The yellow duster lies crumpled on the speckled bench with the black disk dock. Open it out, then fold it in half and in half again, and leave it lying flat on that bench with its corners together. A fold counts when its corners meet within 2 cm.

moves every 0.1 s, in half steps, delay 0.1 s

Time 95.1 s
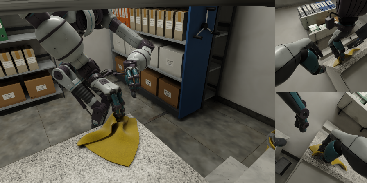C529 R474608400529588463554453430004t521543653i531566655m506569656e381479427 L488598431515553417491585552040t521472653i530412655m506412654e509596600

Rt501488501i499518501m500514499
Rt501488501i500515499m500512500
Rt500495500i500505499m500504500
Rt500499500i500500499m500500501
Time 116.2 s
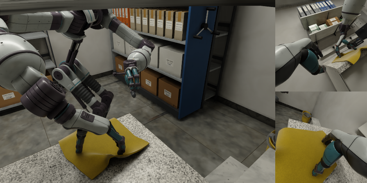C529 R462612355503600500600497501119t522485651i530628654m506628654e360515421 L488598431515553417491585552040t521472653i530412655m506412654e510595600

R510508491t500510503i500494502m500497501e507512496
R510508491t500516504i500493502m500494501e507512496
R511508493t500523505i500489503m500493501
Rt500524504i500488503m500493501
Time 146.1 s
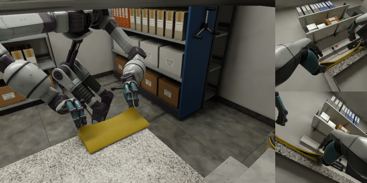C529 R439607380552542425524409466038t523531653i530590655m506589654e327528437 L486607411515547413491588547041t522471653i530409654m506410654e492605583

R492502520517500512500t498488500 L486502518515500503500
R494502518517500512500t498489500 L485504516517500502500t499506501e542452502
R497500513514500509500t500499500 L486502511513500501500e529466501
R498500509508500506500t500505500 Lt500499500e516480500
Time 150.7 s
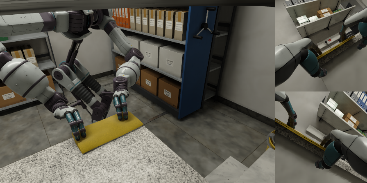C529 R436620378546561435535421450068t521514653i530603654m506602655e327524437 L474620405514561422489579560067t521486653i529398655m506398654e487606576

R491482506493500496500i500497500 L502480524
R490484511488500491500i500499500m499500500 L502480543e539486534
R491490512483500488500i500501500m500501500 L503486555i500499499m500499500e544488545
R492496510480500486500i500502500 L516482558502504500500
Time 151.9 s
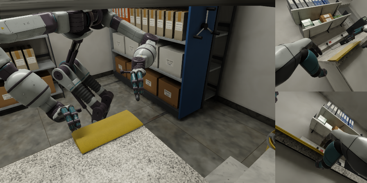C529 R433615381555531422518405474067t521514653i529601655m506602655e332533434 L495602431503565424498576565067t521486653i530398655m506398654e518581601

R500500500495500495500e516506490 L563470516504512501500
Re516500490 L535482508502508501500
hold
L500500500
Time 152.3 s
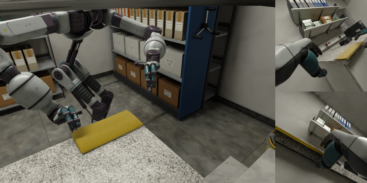C529 R433615381556526421515403479067t521514653i529601655m506602655e335535432 L508596435496567426503574567067t521486653i530398655m506398654e525569605

L500500500
Rt500503501i500498500m500498500
Rt500506501i500495500m500495500
Rm500495500
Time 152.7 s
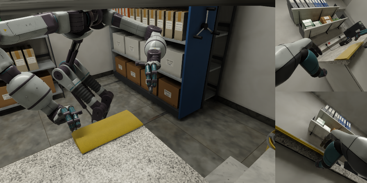C529 R433615381556526421515403478065t521515653i529600655m506600655e335534431 L508596435496567426503574567067t521486653i530398655m506398654e525569605

Rt500504500i500495500m500495500
Rt500504500i500495500m500495500
Rt500504500i500494500m500495500
Rt500504500i500494500m500495500
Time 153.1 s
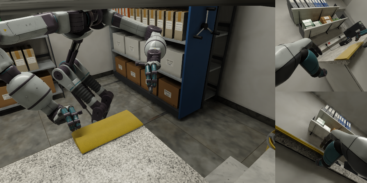C529 R433615381556526421515403478052t521521654i529593655m506594655e335534431 L508596435496567426503574567067t521486653i530398655m506398654e525569605

Rt500504500i500494500m500495500
Rt500505500i500494500m500495500
Rt500505500i501494500m500495500
Rt500506500i501494500m500495500
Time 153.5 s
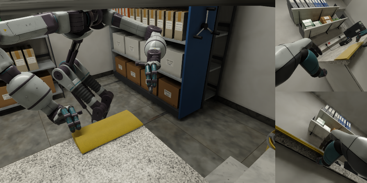C529 R433615381556526421515403478040t521526654i529586655m506587655e335534431 L508596435496567426503574567067t521486653i530398655m506398654e525569605

Rt500506500i500494500m500495500
Rt500506500i500494500m500495500
Rt500506500i500494500m500495500
Rt500506500i500494500m500495500
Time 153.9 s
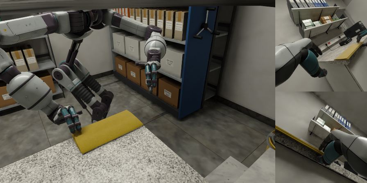C529 R433615381556526421515403478026t522533654i530578655m506581655e335534431 L508596435496567426503574567067t521486653i530398655m506398654e525569605

Rt500506500i500494500m500495500
Rt500506500i500494500m500495500
Rt500506500i500493500m500495500
Rt500506500i500493500m500495500
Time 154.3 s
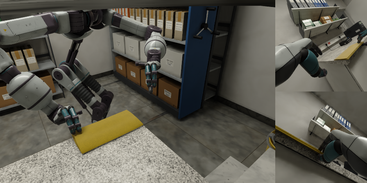C529 R433615381556526421515403478012t522541654i530571655m506574655e335534431 L508596435496567426503574567067t521486653i530398655m506398654e525569605

Rt500507499i500492499m500495500
Rt500508499i500492499m500494500
R500502498t500504499i500496499m500494500
Ri499496498m500493499
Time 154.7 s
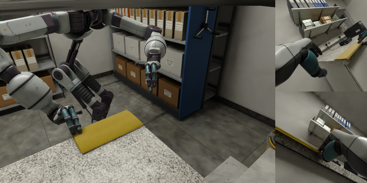C529 R433615381556526421514403479006t522541655i530567656m506568656e335534432 L508596435496567426503574567067t521486653i530398655m506398654e525569605

Rm500493499
Rt500512497i499491497m500497498
Rt502525492i499484494m500494496
Rt503535487i499477490m501490494
Rt504538485i499475489m501488494
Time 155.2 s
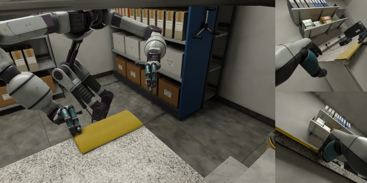C529 R433615381556526421514403479004t521541655i529565655m506566655e335534432 L508596435496567426503574567067t521486653i530398655m506398654e525569605

Rt504536486
hold
hold
R501504498
hold
R501506496
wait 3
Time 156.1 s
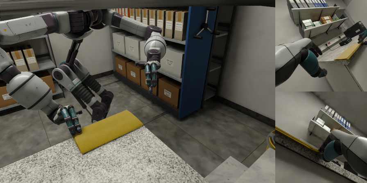C529 R433614381556526421514403479002t521544654i529566656m506567655e335534432 L508596435496567426503574567067t521486653i530398655m506398654e525569605

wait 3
R503498495496498507500
R505490497490496517500
R508478498482492527500
R511466502475488535500
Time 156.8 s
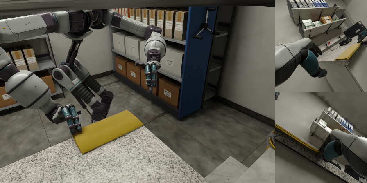C529 R433613381555526421522404484002t521544654i529565656m506567655e334532432 L508596435496567426503574567067t521486653i530398655m506398654e525569605

R513456503468486540500
R518454506467484545500e474438522
R520454514468484547500e472436527
R523456517468482547500
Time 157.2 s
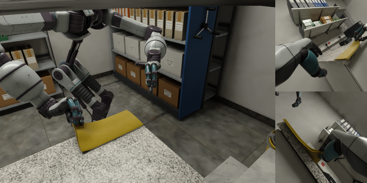C529 R436604382555526420551414507001t521544654i529565656m506567656e330521435 L508596435496567426503574567067t521486653i530398655m506398654e525569605

R527458520468482547500
R532462521468482547500
R537466524468482547500
R539470526468482547500
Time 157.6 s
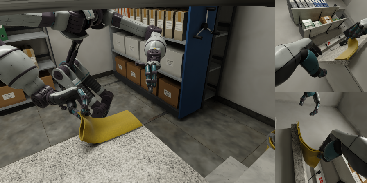C529 R444595387555526420576445534001t522544654i529565656m506567656e327504441 L508596435496567426503574567067t521486653i530398655m506398654e525569605

R539474528468482547500e502446516
R542478531470482546500
R542484531470484546500
R544490531470484546500
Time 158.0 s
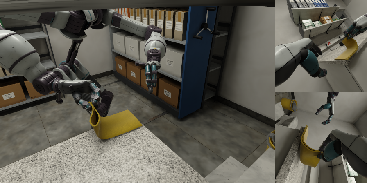C529 R452591394555526420584483552001t522544654i529565656m506567656e328493443 L508596435496567426503574567067t521486653i530398655m506398654e525569605

R544494529470484546500
R544498529470484546500
R541504527470484546500
R539510528470484546500e562454483
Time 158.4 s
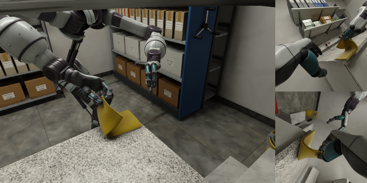C529 R461590399555526420578519560001t523544654i529565656m506567656e333486443 L508596435496567426503574567067t521486653i530398655m506398654e525569605

R535514525473486541500e566458482
R527516520476486537500e578456484
R523518517477488534500e587452484
R522520515477488534500e593454484
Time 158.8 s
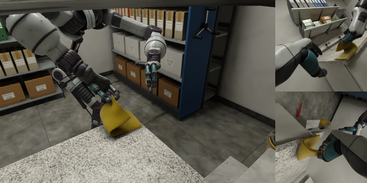C529 R467594404556526421561552560001t523544654i529565656m506567656e348477439 L508596435496567426503574567067t521486653i530398655m506398654e525569605

R522522513475488535500e600458487
R517526510476488537500e606462489
R515528511474490537500e608468489
R514530509474488537500e611476490
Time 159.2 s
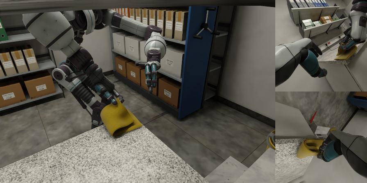C529 R471599406556526421539575552001t524544654i529565656m506567656e369468436 L508596435496567426503574567067t521486653i530398655m506398654e525569605

R510534508472488539500e613486492
R510534506474488539500e601496493
R505526505482492529500t501534486e572502493
R502516501488494517500e550500496
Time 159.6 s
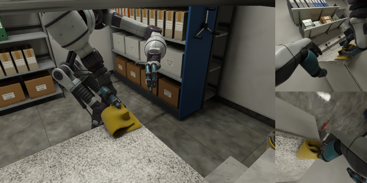C529 R474606408556526421512591539001t524545654i529565656m506567656e391465434 L508596435496567426503574567067t521486653i530398655m506398654e525569605

R500506500494498508500e527498500
L498500500
hold
hold
R501502504499500504500
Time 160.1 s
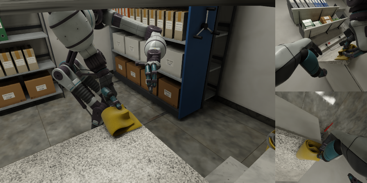C529 R474607408555525421507593535001t525545654i529565656m506567656e398465433 L508596435496567426503574567067t521486653i530398655m506398654e525569605

R500502508497500507500
R499504515496500507500
R498504519494500510500
R497504521493502512500
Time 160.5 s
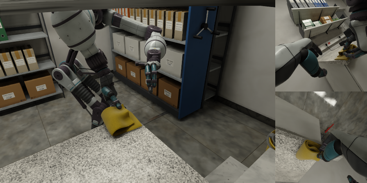C529 R474608410554526420504594533001t525545654i529565656m506567656e402464434 L508596435496567426503574567067t521486653i530398655m506398654e525569605

R499506521493502512500
R498506519494502510500
R499502513496500507500
hold
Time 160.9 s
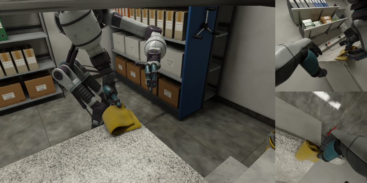C529 R473609414551526418497596529001t525545654i529565656m506566656e412463436 L508596435496567426503574567067t521486653i530398655m506398654e525569605

hold
hold
R500502500
hold
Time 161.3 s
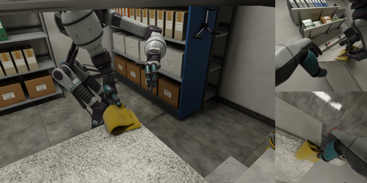C529 R473609415551526418495596528001t525545654i529565656m506566656e414463436 L508596435496567426503574567067t521486653i530398655m506398654e525569605

R502498500
R505496497
R506496492500502500500
R508498490
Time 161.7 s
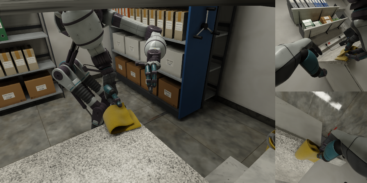C529 R474608414551526418495596528001t525545654i529565656m506566656e414463437 L508596435496567426503574567067t521486653i530398655m506398654e525569605

R511498487498504500500
R511498485498504500500
R511500485500504500500
R509500488500504500500
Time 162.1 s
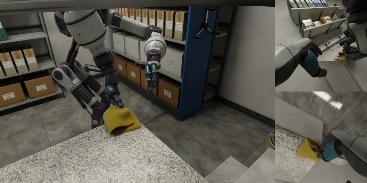C529 R476608412549526417496596527001t525545654i529565656m506566656e416463437 L508596435496567426503574567067t521486653i530398655m506398654e525569605

R508500490500504500500
R506500492
R503500495
hold
